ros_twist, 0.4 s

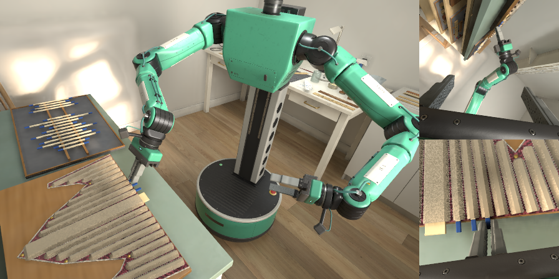R 772 -46 54, 49 -10 -87, -20 -98 0, 7. L 565 337 127, 26 -96 -8, 57 8 82, 110. Base. Camera 1116 455 628, -69 -45 -57, -59 80 8

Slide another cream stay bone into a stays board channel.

right_twist: {linear: {x: 0.000, y: 0.000, z: 0.000}, angular: {x: 0.00, y: 0.00, z: 0.00}}
right_gripper: {position: 0.022}
left_twist: {linear: {x: 0.000, y: 0.000, z: 0.000}, angular: {x: 0.00, y: 0.00, z: 0.00}}
left_gripper: {position: 0.110}
cmd_vel: {linear: {x: 0.000, y: 0.000}, angular: {z: 0.000}}
